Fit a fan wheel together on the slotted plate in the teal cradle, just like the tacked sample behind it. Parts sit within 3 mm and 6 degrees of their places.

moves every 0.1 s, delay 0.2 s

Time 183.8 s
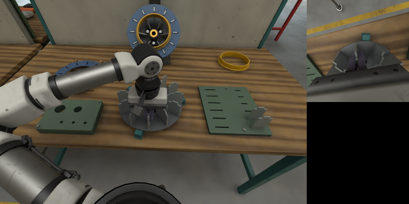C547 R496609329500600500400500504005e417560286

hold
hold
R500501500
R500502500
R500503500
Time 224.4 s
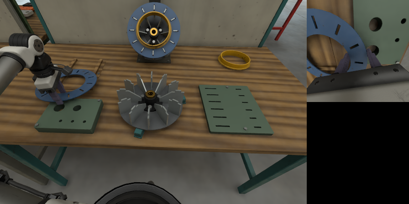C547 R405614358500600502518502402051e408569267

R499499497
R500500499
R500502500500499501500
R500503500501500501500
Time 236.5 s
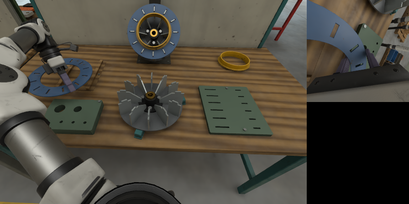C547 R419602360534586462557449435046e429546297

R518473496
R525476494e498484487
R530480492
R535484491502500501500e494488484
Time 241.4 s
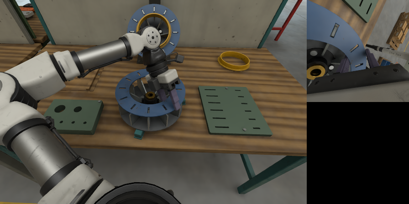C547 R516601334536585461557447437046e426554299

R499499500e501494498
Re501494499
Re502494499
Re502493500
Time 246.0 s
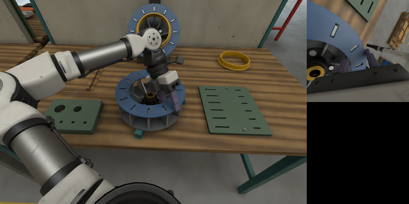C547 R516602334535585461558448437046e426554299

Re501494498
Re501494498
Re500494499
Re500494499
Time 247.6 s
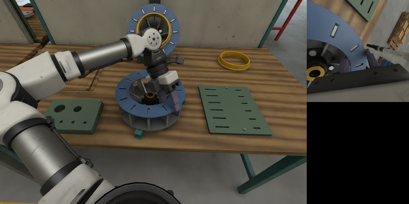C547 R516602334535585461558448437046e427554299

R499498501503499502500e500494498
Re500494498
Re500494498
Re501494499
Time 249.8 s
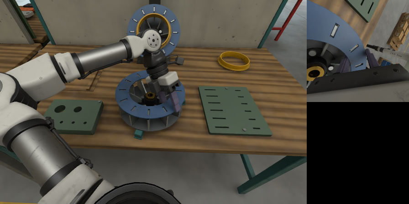C547 R516603334535585462558448438046e426555298

Re501494499
Re501494499
Re501494499
Re501494499
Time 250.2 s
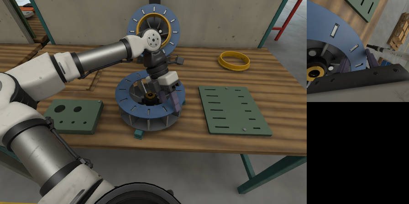C547 R516603334535585462558448438046e426554298

R499497501502501502500e502494499
R498497501e502494500
R498496501502501503500e502494500
Re502493500
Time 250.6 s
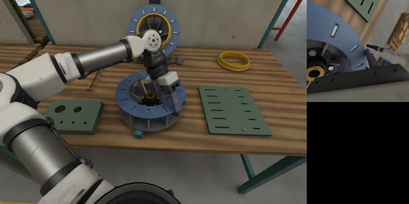C547 R516603334535585462558448437046e426554299

Re502494499
Re501494498
R499498501e501494498
R499498501503500502500e500494498
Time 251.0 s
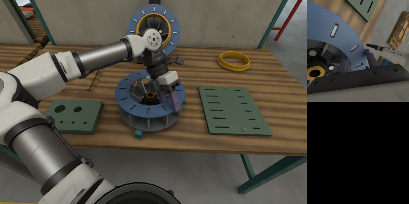C547 R516602334535585461558448437046e427554299

Re500495498
R499498500e500495498
Re500494498
Re500493498
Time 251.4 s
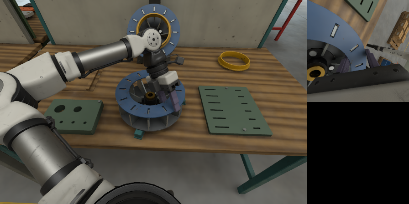C547 R516602334535585461557448437046e426554299

Re501494498
Re501494498
Re501494498
Re500494499
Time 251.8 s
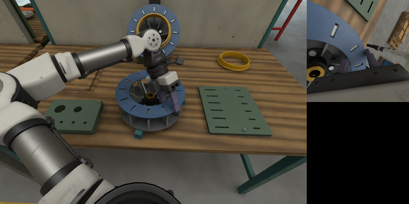C547 R516602334535585461557448437046e426554299

Re500494499
Re501494498
Re501495498
Re501494498
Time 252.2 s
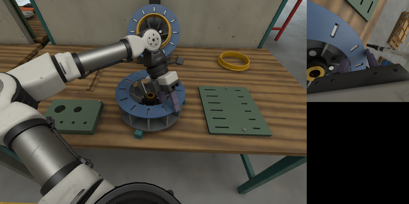C547 R516603334535585461557448437046e426555299

Re500493499
Re500494499
Re501494498
Re501495498
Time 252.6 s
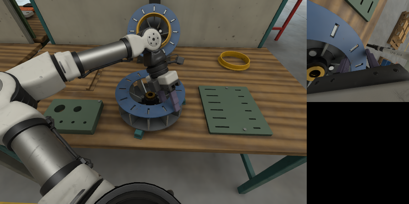C547 R516602334535585461557448437046e426554299

Re501494498
Re500493498
Re500494499
Re500494499
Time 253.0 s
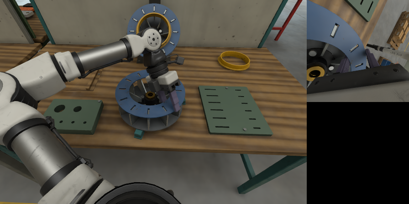C547 R516602334535585461557448437046e426554299

Re501494498
R500498501502499502500e501495498
Re501494498
R499497501503500502500e500493498
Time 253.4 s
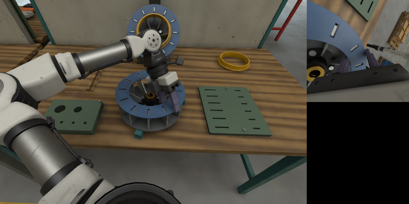C547 R516603334535585461557448437046e426554299

Re500494499
Re501494499
Re501494499
Re501494498
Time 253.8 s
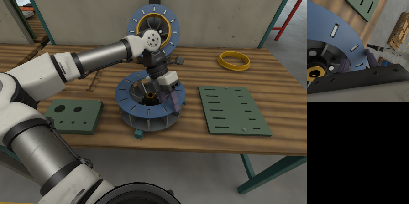C547 R516603334535585462558448437046e426555299

Re501494498
Re501494498
Re501494499
Re501494499
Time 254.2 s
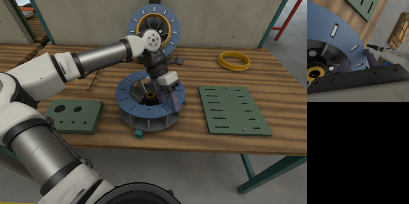C547 R516603334535585462558448437046e426554299

Re501494499
Re501494498
Re501494498
Re501494499
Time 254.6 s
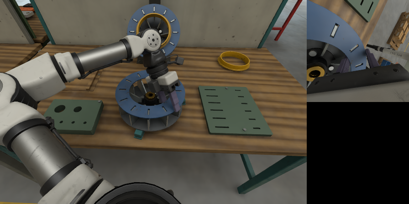C547 R516603334535585461558448437046e426555299

Re501494499
Re501494499
Re501494498
Re501494498
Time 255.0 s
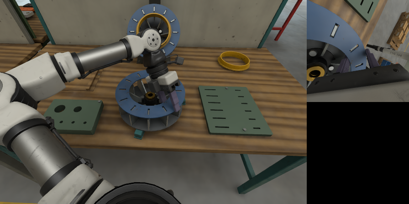C547 R516602334535585462558448437046e426554299

Re501494499
Re500494499
Re501494499
Re501494498
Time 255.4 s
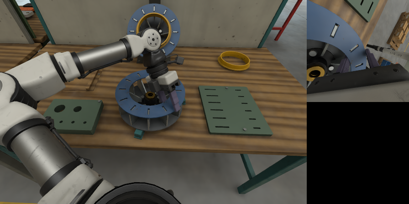C547 R516602334535585461558448437046e426555298

Re501494498
Re501494498
Re501494499
Re501494499
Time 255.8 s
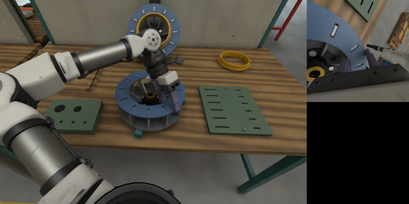C547 R516602334535585462558448437046e426554298

Re501494499
Re501494498
Re501494498
Re501494499
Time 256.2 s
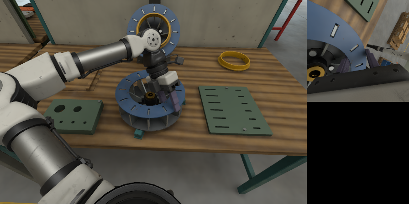C547 R516602334535585461558448437046e426554299

Re500494499
Re501494499
Re501494498
Re501494498
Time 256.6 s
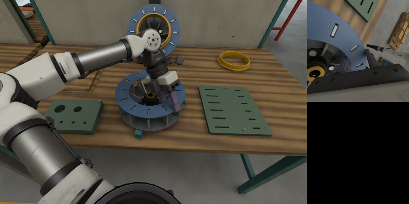C547 R516603334535585462558448437046e426555299

Re500494498
Re500494498
Re500494498
R499498500502499502500e501494498
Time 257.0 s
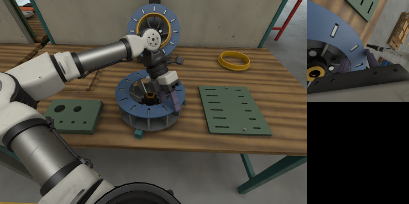C547 R516602334535585462558448437046e426554299

Re501494498
Re501494499
Re501493500
Re501493499
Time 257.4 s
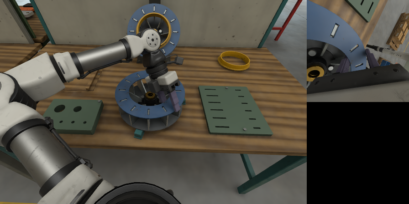C547 R516602334536585461558447438046e426554298

Re502494499
Re502495499
Re501494499
Re501494499
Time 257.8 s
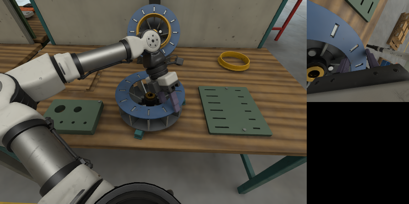C547 R516603334536585461558447438046e426554298

Re501494499
Re502494499
Re502494499
Re502494499
